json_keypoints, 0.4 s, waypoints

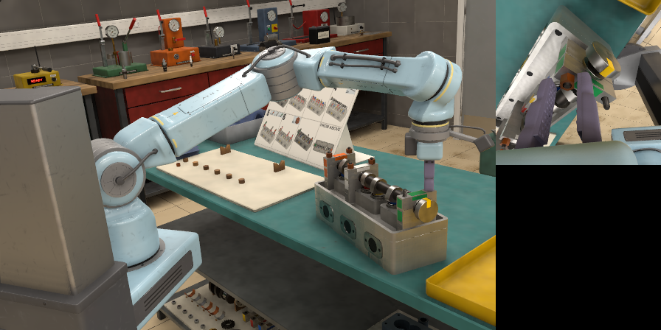R 259 -567 168, 0 0 -100, -100 -7 0, 23. Base. Camera -688 -627 535, 87 39 -32, 38 -92 -9
{"arm": {"points": [259.2, -566.4, 288.5, 281.0, -565.2, 168.5, 237.8, -568.3, 168.4]}, "base": [0.0, 0.0, 0.000]}

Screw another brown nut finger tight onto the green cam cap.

{"arm": {"points": [262.7, -575.3, 288.8, 276.3, -558.6, 168.8, 249.6, -592.6, 168.9]}}
